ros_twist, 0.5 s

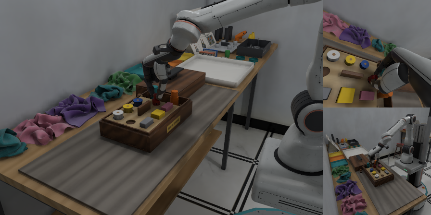R 584 33 117, 0 -1 -100, 91 -42 0, 5, tips 21 48 176, 22 83 178, 10 64 92, -14 60 82, -31 59 74. Camera 150 904 536, 38 -81 -44, -90 -43 1

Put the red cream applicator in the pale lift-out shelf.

twist: {linear: {x: -0.001, y: -0.001, z: -0.008}, angular: {x: 0.00, y: 0.00, z: 0.00}}
gripper: {position: 0.000}
thumb: {thumb_x: 0.000, thumb_y: 0.000, thumb_z: 0.000}
index: {index_x: 0.000, index_y: 0.000, index_z: 0.000}
middle: {middle_x: 0.000, middle_y: 0.000, middle_z: 0.000}
ring: {ring_x: 0.000, ring_y: 0.000, ring_z: 0.000}
little: {little_x: 0.000, little_y: 0.000, little_z: 0.000}
